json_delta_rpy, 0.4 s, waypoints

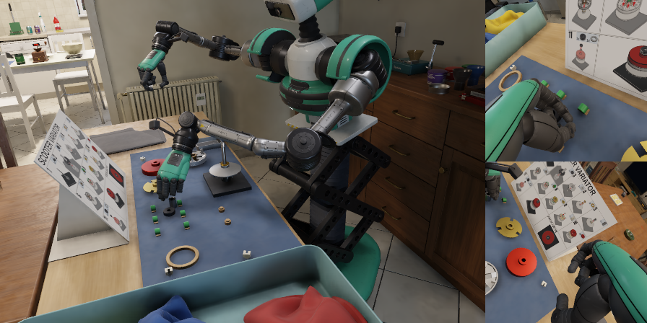R 490 -333 263, 0 0 -100, 94 35 0, 20, tips 16 22 107, 17 71 107, 6 43 74, -10 40 66, -22 39 59. L 634 14 46, 18 -18 -97, -71 -70 0, 0, tips 16 -41 122, 17 -55 123, 6 -44 69, -10 -40 61, -21 -39 55. Base. Camera 913 922 572, -47 -78 -43, -84 54 -6

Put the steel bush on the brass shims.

{"right": {"thumb": {"thumb_x": -0.3, "thumb_y": 0.2, "thumb_z": 0.0}, "index": {"index_x": 0.0, "index_y": -0.3, "index_z": -0.4}, "middle": {"middle_x": 0.0, "middle_y": 0.0, "middle_z": 0.1}, "ring": {"ring_x": -0.1, "ring_y": -0.2, "ring_z": -0.7}, "little": {"little_x": 0.5, "little_y": 0.1, "little_z": -0.4}}, "left": {"position": {"x": -5.4, "y": -0.5, "z": 14.5}, "rotation": {"roll": 0.0, "pitch": 0.0, "yaw": -1.4}, "thumb": {"thumb_x": -0.6, "thumb_y": 3.2, "thumb_z": 1.5}, "index": {"index_x": -1.7, "index_y": -2.7, "index_z": 1.6}, "middle": {"middle_x": 0.0, "middle_y": 0.0, "middle_z": 5.4}, "ring": {"ring_x": 0.0, "ring_y": 0.0, "ring_z": 5.4}, "little": {"little_x": 0.0, "little_y": 0.0, "little_z": 4.3}}, "base": {"forward": 0.1, "left": 0.0, "turn_left": 0.0}}
